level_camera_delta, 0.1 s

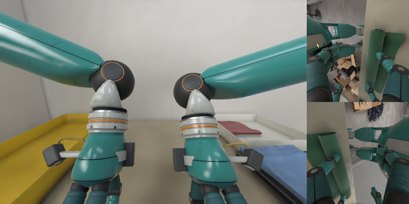R 78 218 68, 1 79 -61, 1 -61 -79, 90, tips 0 -54 145, 12 53 147, -12 53 147. L -70 213 76, 0 85 -52, 0 52 85, 90, tips 0 54 145, 12 -53 146, -12 -53 147. Base. Head 0 14. Camera 289, 0 25 97, 100 0 0

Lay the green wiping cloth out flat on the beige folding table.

R500500500500500500501t500500500i500501500m500500500 L500508514513500500501t500500500i500500500m500500500 B500500500
